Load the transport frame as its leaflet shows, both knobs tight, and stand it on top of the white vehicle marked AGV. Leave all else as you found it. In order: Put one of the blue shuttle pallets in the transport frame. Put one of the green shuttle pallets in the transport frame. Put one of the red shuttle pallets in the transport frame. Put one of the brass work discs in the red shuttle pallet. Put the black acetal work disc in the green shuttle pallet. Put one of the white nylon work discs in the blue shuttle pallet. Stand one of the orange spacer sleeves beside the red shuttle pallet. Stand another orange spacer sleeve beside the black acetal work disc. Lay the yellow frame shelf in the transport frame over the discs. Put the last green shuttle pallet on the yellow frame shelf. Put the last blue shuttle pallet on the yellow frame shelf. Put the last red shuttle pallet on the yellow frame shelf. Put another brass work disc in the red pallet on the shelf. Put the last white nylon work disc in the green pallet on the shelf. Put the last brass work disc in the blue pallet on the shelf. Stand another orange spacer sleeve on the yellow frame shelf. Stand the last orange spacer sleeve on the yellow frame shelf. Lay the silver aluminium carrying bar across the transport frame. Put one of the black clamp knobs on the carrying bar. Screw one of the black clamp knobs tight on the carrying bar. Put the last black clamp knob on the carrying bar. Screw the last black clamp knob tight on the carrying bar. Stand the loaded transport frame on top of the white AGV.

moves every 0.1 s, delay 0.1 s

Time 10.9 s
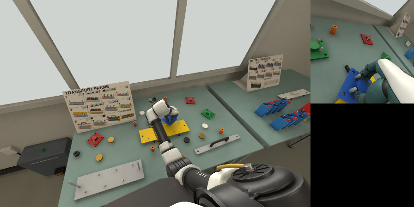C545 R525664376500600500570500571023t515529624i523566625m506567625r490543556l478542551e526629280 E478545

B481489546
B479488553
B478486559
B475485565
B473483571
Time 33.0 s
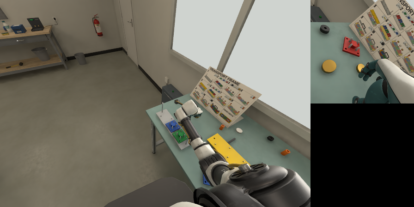C545 R566669382505600497566499575044t515517624i524576625m506577626r490540566l478539560e558627285 E478545

B529494536
B518496522
hold
hold
hold
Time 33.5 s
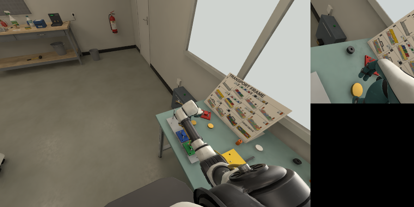C545 R567669380505600497566499575044t515517624i524576625m506577626r490540566l478539560e560627282 E478545

hold
hold
hold
hold
hold
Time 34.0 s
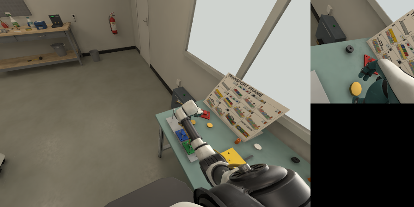C545 R567669381505600497566499575044t515517624i524576625m506577626r490540566l478539560e559627283 E478545

hold
R507494503500498500500
R516490509501495501500
R528486516501492501500
R536486519501490502500
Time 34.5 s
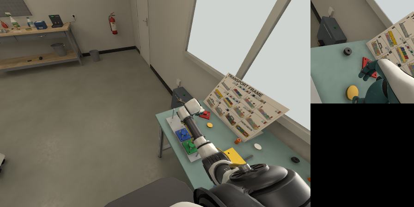C545 R573666385504600498561499579044t515517624i524576625m506577626r490540566l478539560e565624286 E478545

R542490523501489502500
R545495525502488502500
R544503525502488502500
R539508522501489502500
R530510517501491501500
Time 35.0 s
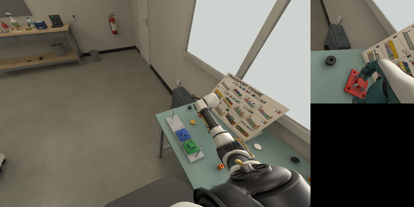C545 R594667397500600499544501590044t515517624i524576625m506577626r490540566l478539560e575614295 E478545

R522508512501494501500
R511504505501497500500
hold
hold
hold
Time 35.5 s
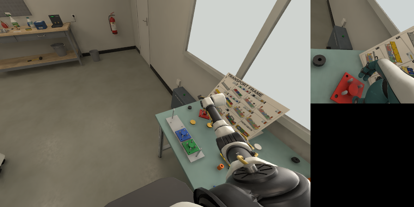C545 R600669401500600500538500592044t515517624i524576625m506577626r490540566l478539560e575611299 E478545

hold
hold
R498510500500499500500
R497521500
R496523499
R498517499
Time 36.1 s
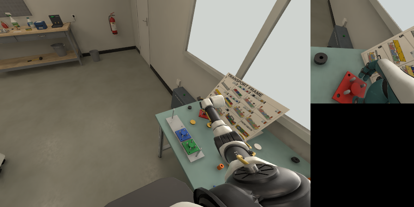C545 R599675401500600500538500593044t515517624i524576625m506577626r490540566l478539560e571611302 E478545

R499509498
hold
Rm500499500
Rm500499500
hold
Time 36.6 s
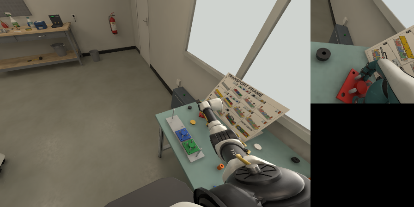C545 R599679401500600500538500593044t515517624i524576625m506576625r490540566l478539560e569611303 E478545

Rt500512500i500489500m500488500
hold
Rt500511500i500490500m500493500
Rt501508498i499497499m500498498r500500499l501500499
Rt502520493i498492497m499494496r500500497l501500497
R499499499t503528489i498488495m499489494
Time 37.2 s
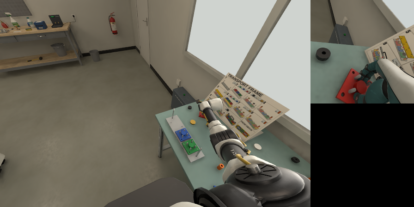C545 R600679401500600500538500593026t515526624i524567625m507567625r490540566l479539559e570611303 E478545

R499493499i499488496m499488495r500500497l501500497
R498484499t502527490i499485496m499485495r500500497l501500497
R490475495500504500500
R474470488500510500500r500500497l500500498
R457472480500515500500t503526490m500486495r500500497l500500498
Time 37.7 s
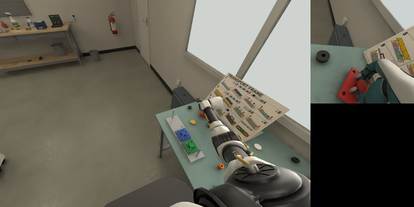C545 R597673400500600500541500591022t515529623i523566625m506566624r490540561l479539555e573614297 E478545

R447476477500519500500t502524491i499488496m500488495
R442482475500521500500t502522493i499489497m500489496r500501498l500501498
R441490475500522500500t502521493i499490497r500501498
R440497474500523500500t502520493m499490496
R440501475499523500500t502519494i499491498r499501499l500501499
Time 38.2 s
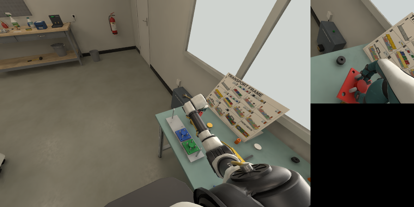C545 R570665388500600501570500572023t515529624i524566625m507566625r490541557l479540552e558625289 E478545

R441504475499522500500
R443507477500521500500r500501499l500501499
R451509479500518500500
R462507484500513500500t501518494r500502499l500501500
R477504489499508500500
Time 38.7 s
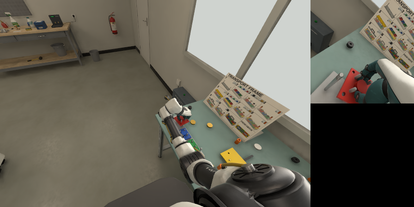C545 R544668377500600501590499543023t515528624i523566625m506566625r490542556l478541551e534628286 E478545

R490501495
R498498498500501500500t502520494i499491497
R499498499
hold
R498499499t502521493i499490497m500490496
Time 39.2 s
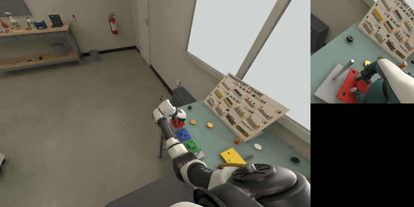C545 R540670375500600500592500538023t515528624i523566625m506566624r490543556l478542551e532628286 E478545

R498504498500502500500t502522493
R497510498500503500500
R497511498501503500500
R499509499
R500507499
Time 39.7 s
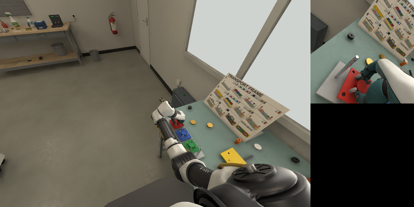C545 R539674375500600501594500535023t515528624i523566625m507566624r490543556l478542551e531628286 E478545

R500506499
R500507499
hold
hold
R501500499498499500500
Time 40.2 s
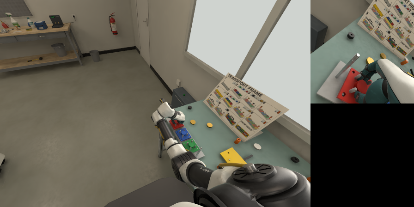C545 R539674376500600502594499535023t515528624i523565625m507566624r490543556l478542551e531628288 E478545

R501492499498498500500
R501486500499497500500
R500482500
R500487498500499499500
hold
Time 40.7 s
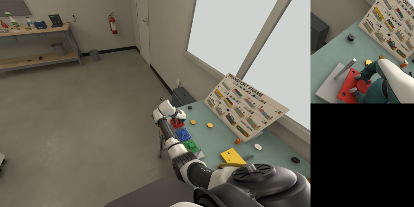C545 R540670375500600500593500538023t515528624i523565625m507566624r490543556l478542551e532628286 E478545

hold
hold
R499505499500502500500t503521493i499491497
R498510499500504500500
R498511498
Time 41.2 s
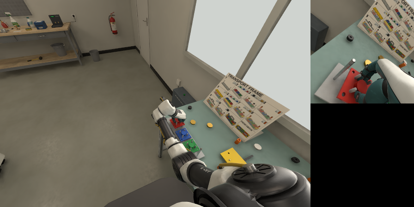C545 R540672375500600500594500535023t515528624i524566625m507566624r490543556l478542551e531627287 E478545

R498508499
R499507498
R500506499
hold
R500500499
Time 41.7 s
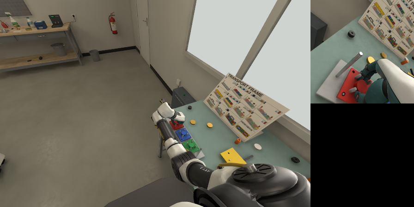C545 R539676375500600500594500535023t515528624i524566625m507566624r490543556l478542551e531627287 E478545

hold
R499498499500501500500
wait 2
Rt501511497i499495499m499494498
Rt501500500i500499500m500499500
Rt500498500i500502500m500502500
Rt500496500i500504500m500504500
Rt500489500i500511500m500511500r500499502l500499501
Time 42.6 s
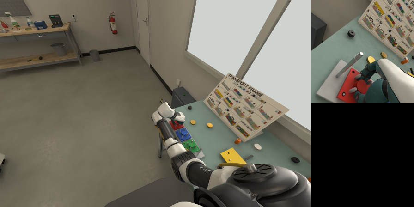C545 R539676375500600500594500534026t515526624i523567625m507568625r490543556l478542551e531627287 E478545

Rt500487500i500515500m500514500r500500504l500500503
Rt500491500i500515500m499513500r500499504l500499503
Ri500505500m499504500r500497504l501498506
Ri500498500m500499500r500497504
Rr500499504l500500503
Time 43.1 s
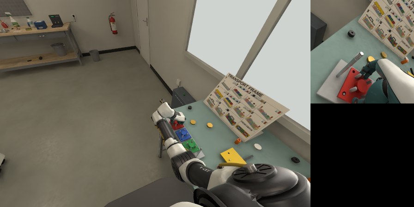C545 R539676375500600500594500534053t515514624i523583625m506582625r490541561l478540556e531627287 E478545

R500495498m500498501r500501503l500500502
R500489498r500500502
R506481500m500499500r500500502
R517476503500499500500
R533477505l501500501
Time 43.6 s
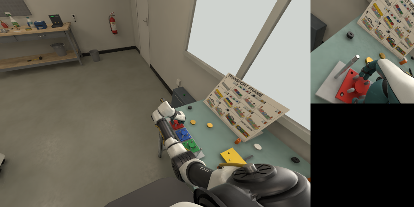C545 R541672375500600500594500534051t515514624i523580625m506579625r490540565l478539559e533627288 E478545

R547483507500498500500
R554494508
R552507508501498500500
R542515506
R530516504500499500500
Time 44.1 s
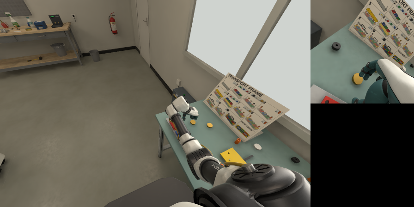C545 R565669379500600500593500537051t515514624i523580625m506579625r490540566l479539560e551626290 E478545

R519511503
R508505500
hold
hold
hold
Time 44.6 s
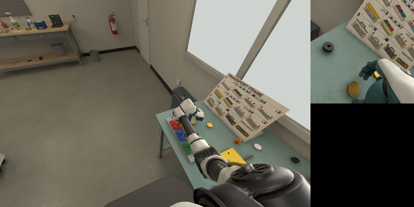C545 R572674381500600500593500537051t515514624i523580625m506579625r490540566l479539560e554625290 E478545

R499509500
R499518500501499499500
R499518499
R499511499
R499505499
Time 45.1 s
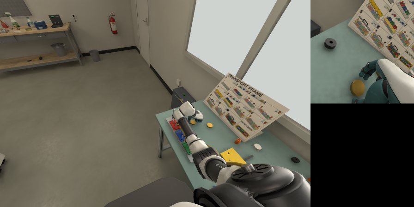C545 R571680381500600500592499538051t515514624i523580625m506579625r490540566l479539560e552625290 E478545

hold
hold
Rt500506500i500495500m500494500
Rt500512500i500489500m500489500
Rt500503500i500499500m500499500
Rt501512499i500495500m500495499r500500498l500500498
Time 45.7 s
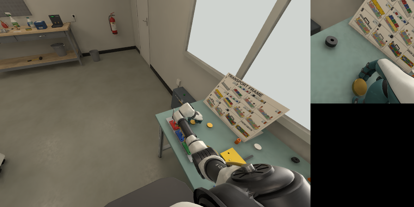C545 R571681381500600501592499538037t515521624i523573625m506572625r490540566l479539560e552625290 E478545

Rt502521494i499491498m499491496r500500497
Rt503531490i499484497m499485495r500500497l500500497
R500497499m499485495r500500497
R499489499t502528491i498484496m500484495r500500497l501501498
R497478499r500500497l501501498
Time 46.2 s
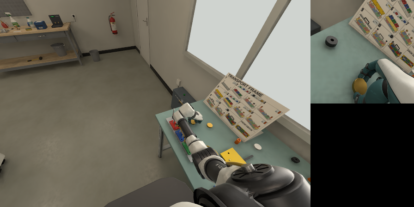C545 R571681381500600500592499538032t516525623i524572625m506572625r490540562l479540557e552626290 E478545

R488465498r500500497l501501498
R478457495t501526491i499486496m500486495l500500498
R464459492t501524492i499487497m500487496r500501497l500500498
R453468490t501523493i499488497m500488496l500500498
R446486489t501522494i498489498l500501498
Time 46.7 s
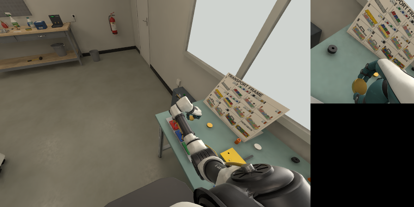C545 R563666379500600501592499538032t516525624i524571625m506571625r490541559l479540554e549626289 E478545

R447501490m500489497r499501498
R457510491t501521494l500501499
R471510494t501521494i499490498r500501499
R485506496t501520495r500501499
Rm500490497
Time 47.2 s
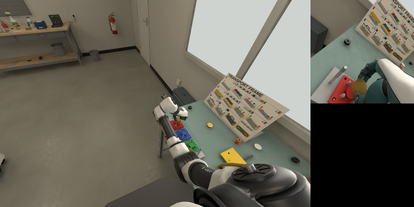C545 R540666375501600501593499538032t515524624i524571625m506572625r490542556l478542551e532628286 E478545

hold
Rt501519495i499491498
hold
R499501499
R500507500t501518495
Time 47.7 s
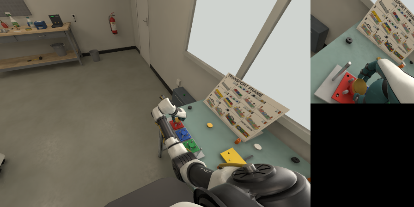C545 R539667375500600501592499538033t515524624i524571625m506572625r490543556l478542551e531628286 E478545

R500511500499500500500
R500511499
R500507499t501519495
hold
hold
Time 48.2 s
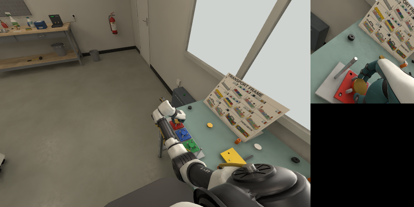C545 R540672375500600500592500538033t515524624i524571625m506572625r490543556l478542551e532628286 E478545

hold
R499499499t501515496i499493498m500492497
Rt500505499i500498499m500497499
Rt500499500i500501500m500501500
Rt500497500i500503500m500503500
Rt500495500i500505500m500505500
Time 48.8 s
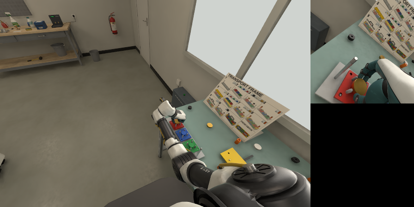C545 R540672375500600500592500538035t515522624i524573625m506573625r490543556l478542551e531628286 E478545

Rt500491500i500508500m500508500r500500503l501498502
Rt500493500i500505500m500505500r500499503l500499503
Rt500496500r500498507l501498506
R500497498r500499504
R500492498l500500503
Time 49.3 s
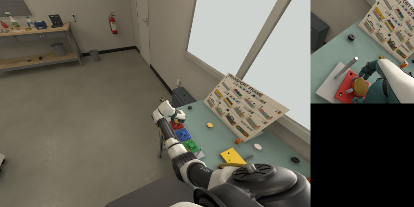C545 R540672375500600500592500538051t515514624i524580625m507580625r490541561l479540556e532628286 E478545

R501487499r500500502l500500502
R510483498i499500500l500500502
R521482496500499500500r500500502
R536485493499497500500r500500502
R545488492499496500500
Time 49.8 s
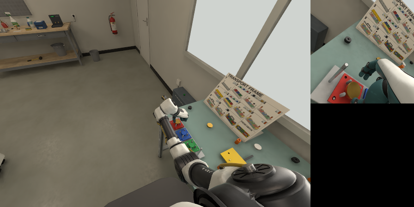C545 R546666374500600500592500539051t515514624i523580625m507580625r490541564l478539559e539629285 E478545

R550490492499496499500
R548490492499496499500r500499501
R539491493499497499500
R530493494
R515495497500499500500
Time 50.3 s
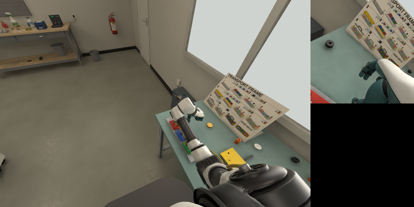C545 R568662371501600498589500545051t515514624i523580625m507580625r490540566l479539559e560628282 E478545

hold
hold
hold
hold
R500499499
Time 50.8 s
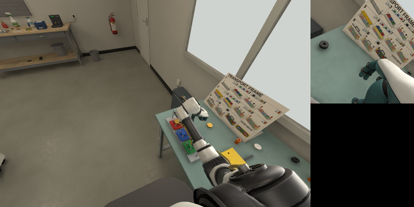C545 R571661371501600498589500545051t515514624i523580625m507580625r490540566l479539559e562627282 E478545

hold
R500499499
R500499500
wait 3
R499498499 B500502497
B498506489
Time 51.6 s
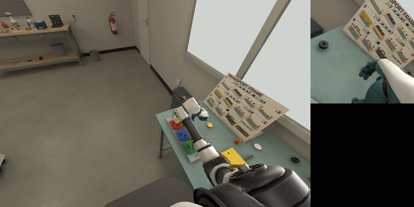C545 R571661371501600498589500545051t515514624i523580625m507580625r490540566l479539559e562627281 E478545

B496513476
B493520463
B492526451
B490532441
B490537433
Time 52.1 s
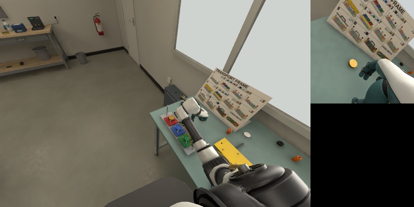C545 R570661370501600498589500545051t515514624i523580625m507580625r490540566l479539559e561628281 E478545

B489540427
B488542422
B488544419
B488543420
B489542423
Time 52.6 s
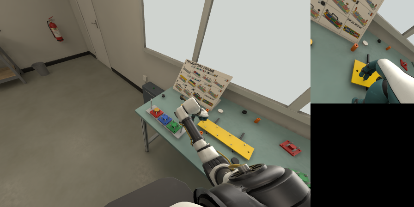C545 R571661371501600498589500545051t515514624i523580625m507580625r490540566l479539559e562627282 E478545

B489539428
B490536434
B491531443
B492525453
B494519464
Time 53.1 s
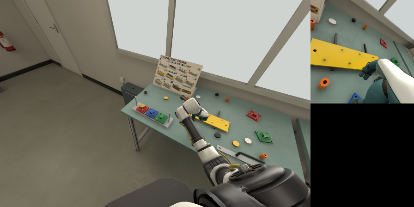C545 R572661371501600498589500545051t515514624i523580625m507580625r490540566l479539559e563627282 E478545

B496512478
B498505490
hold
hold
hold
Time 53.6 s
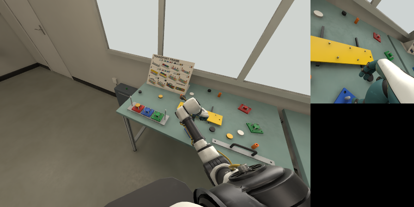C545 R572662371501600498589500545051t515514624i523580625m507580625r490540566l479539559e562627282 E478545

hold
hold
hold
hold
hold
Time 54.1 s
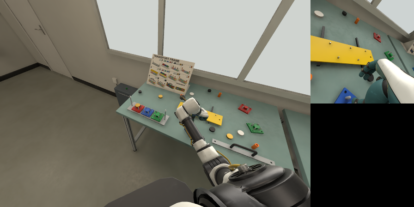C545 R571661371501600498589500545051t515514624i523580625m507580625r490540566l479539559e562627282 E478545

R510503498500499500500
R521507496
R536513493499498499500
R546516491499497499500
R552518490499496499500
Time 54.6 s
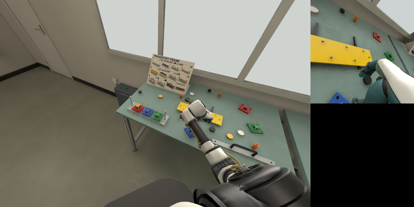C545 R585667369502600497588500548051t515514624i523580625m507580625r490540566l479539559e574624278 E478545

R549517491499496500500
R540514493499497500500
R529510494500498499500
R515504497
hold
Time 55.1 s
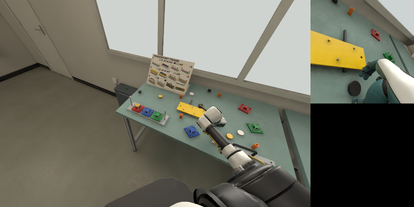C545 R602674366503600496585500552051t515514624i523580625m507580625r490540566l479539559e587618273 E478545

R500498500500500500500
R499499499
hold
R499504499
R499514499
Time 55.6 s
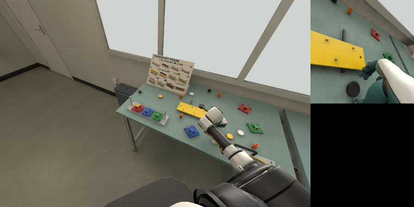C545 R603674366503600496585500552051t515514624i523580625m507580625r490540566l479539559e588618273 E478545

R498519499
R498516500
R499509500
hold
hold
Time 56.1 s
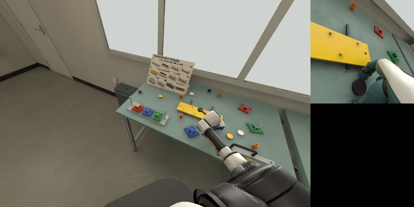C545 R603681366503600496585500552051t515514624i523579625m507580625r490540566l479539559e584620274 E478545

hold
R499499499499500500500
hold
Rt500511500i500488500m500488500
Rt500507500i500497500m500497500
Rt501519497i499491499m499492498r500500498l500500498
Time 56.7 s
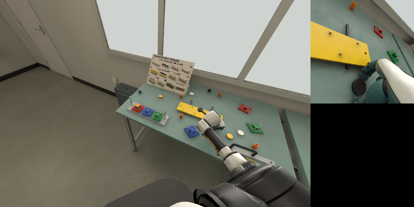C545 R603681365503600495585500552041t515519624i524575625m507574625r490540566l479539559e583620274 E478545

R499500500t503530491i499485497m499487495r500500497l501500497
Rt503530490i499483496m499484495r500500497
Ri499483496r500500497l501501498
R498494500t502528490i498483496r500500497l500500498
R498484500r500500497l500500498
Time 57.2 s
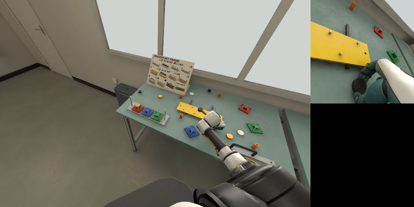C545 R603681365503600495585500552032t516526624i524572625m506572624r490540562l479540556e584620274 E478545

R495471507500499500500r500500497l500500498
R489461518500497500500t502526491i498484496r500501497l500501498
R478458531500495500500t502525492i498485497m500487497l500501498
R468463540500494500500t502523493i498486497m500488497r500501498l500501498
R459476544500493500500l500501498
